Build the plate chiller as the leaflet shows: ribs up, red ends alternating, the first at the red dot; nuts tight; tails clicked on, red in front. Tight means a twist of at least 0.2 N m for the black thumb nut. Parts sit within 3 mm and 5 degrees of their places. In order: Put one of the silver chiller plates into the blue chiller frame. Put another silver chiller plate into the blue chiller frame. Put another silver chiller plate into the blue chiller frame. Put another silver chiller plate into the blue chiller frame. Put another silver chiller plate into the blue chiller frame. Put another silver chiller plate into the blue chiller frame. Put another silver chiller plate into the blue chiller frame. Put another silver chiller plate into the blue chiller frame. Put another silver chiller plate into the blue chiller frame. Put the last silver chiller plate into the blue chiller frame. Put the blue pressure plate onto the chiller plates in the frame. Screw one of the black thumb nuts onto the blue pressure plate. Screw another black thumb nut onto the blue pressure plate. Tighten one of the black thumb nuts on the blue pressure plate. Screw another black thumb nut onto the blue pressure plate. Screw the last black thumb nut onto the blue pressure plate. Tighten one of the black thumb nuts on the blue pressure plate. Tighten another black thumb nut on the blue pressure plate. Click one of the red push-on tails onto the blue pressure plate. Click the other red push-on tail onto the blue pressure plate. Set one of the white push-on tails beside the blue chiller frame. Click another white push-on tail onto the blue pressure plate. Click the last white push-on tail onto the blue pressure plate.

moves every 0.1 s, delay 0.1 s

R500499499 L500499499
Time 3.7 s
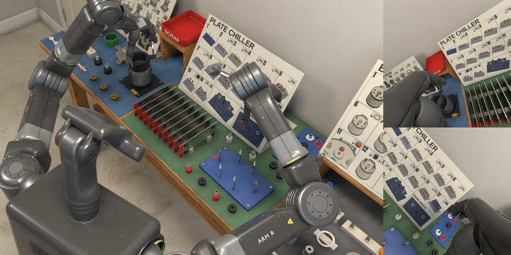C548 R543707456500600500556500583096t515488623i521606624m504606625r487607622l472604602e564697375 L463690502500600500445500417096t515512623i521394624m504394625r487393622l472396602e399700479

R499495498e500494497 L499495498
R499486498e498480493 L499486497501500500500e501490497
R499476497501500499500e496468490 L498476496e502481494
R499471497e495463489 L499471496e504477493
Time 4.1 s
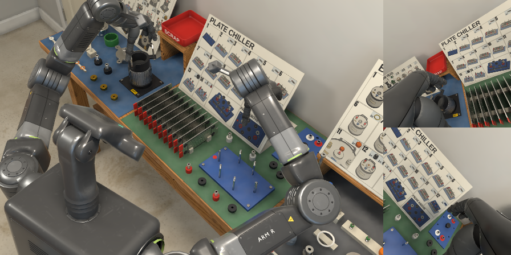C548 R543702455500600500556500583096t515488623i521606624m504606625r487607622l472604602e563689372 L463685502500600501445501417096t515512623i521394624m504394625r487393622l472396602e399696478

R499472498e494466492 L499472498e506478493
R500476499e494470494 L500477500500500500500e506481494
R500480501e495474495 L501480501e505483494
R501484501e496475494 L501484501e504485494
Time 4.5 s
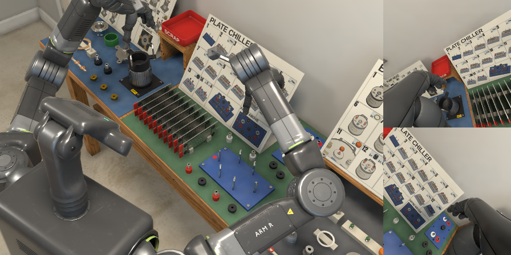C548 R543692455501600500556499583096t515488623i521606624m504606625r487607622l472604602e561676369 L463675502500600500445501417096t515512623i521394624m504394625r487393622l472396602e401687475

R501489500500500501500e497479494 L501489501500500500500e501488495
R501497499e499489496 L501497500
hold
hold
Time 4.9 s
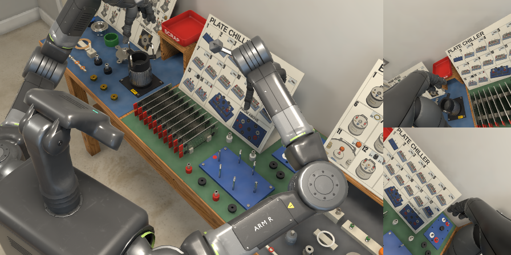C548 R543690455500600500556500583096t515488623i521606624m504606625r487607622l472604602e560671367 L463673502500600500445500417096t515512623i521394624m504394625r487393622l472396602e401685474

L500497499500500500500
L499497498
B501502499
B503508494
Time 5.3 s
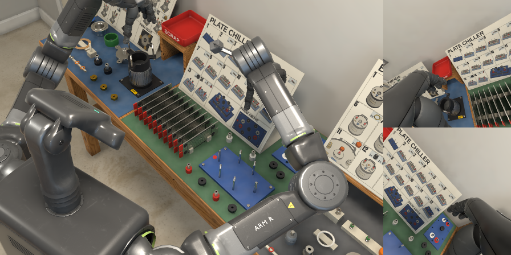C548 R544690455500600500556500583096t515488623i521606624m504606625r487607622l472604602e560671367 L464673502500600500445500417096t515512623i521394624m504394625r487393622l472396602e401684474

B507519486
B512531478
B517542471
B520550465
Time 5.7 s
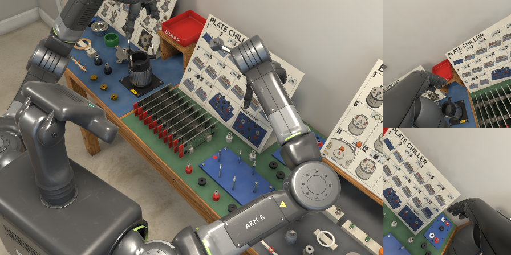C548 R542690459499600501560500580096t515488623i521606624m504606625r487607622l472604602e553671371 L465673510500600500440500420096t515512623i521394624m504394625r487393622l472396602e401685486

B523556459
B525559457
B525561456
B525560456
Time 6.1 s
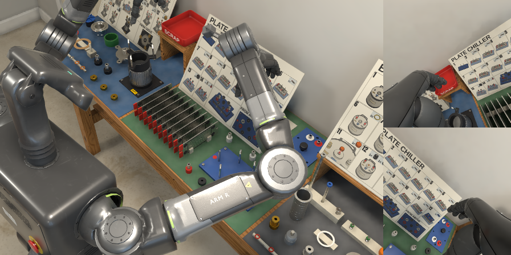C548 R540690468500600500570500572096t515488623i521606624m504606625r487607622l472604602e540671379 L470673529500600500431500428096t515512623i521394624m504394625r487393622l472396602e403684512

B524557459
B522552463
B518545467
B514536473
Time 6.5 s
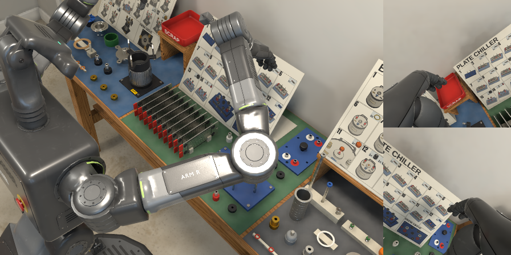C548 R539690477500600500577500563096t515488623i521606624m504606625r487607622l472604602e529671387 L476673545500600500423500436096t515512623i521394624m504394625r487393622l472396602e408684535

B509525482
R500498496 B505514491
hold
hold
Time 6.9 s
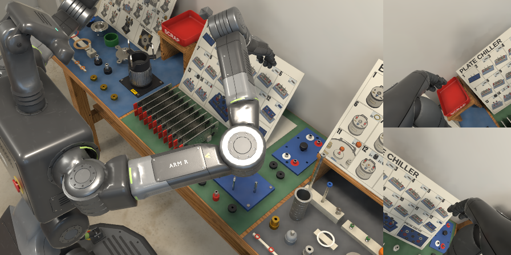C548 R539689479500600500580500560096t515488623i521606624m504606625r487607622l472604602e526671390 L478673549500600500421500439096t515512623i521394624m504394625r487393622l472396602e410684542

hold
hold
hold
hold
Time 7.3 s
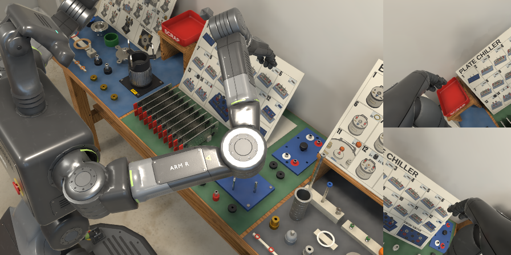C548 R539690479500600500580500561096t515488623i521606624m504606625r487607622l472604602e526670390 L478673549500600500421500439096t515512623i521394624m504394625r487393622l472396602e410684542

hold
hold
hold
Rr500499500
